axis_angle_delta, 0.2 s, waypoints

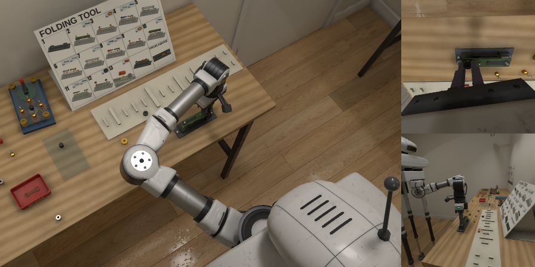R 697 -156 914, 0 0 -100, -25 97 0, 15. Base. Camera 193 325 2143, 32 -30 -90, -52 -85 10

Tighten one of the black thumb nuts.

position: 0.0 0.0 0.0; rotation: 0.00 0.00 -1.00 26.5; gripper: 0.0
base: 0.0 0.0 0.0
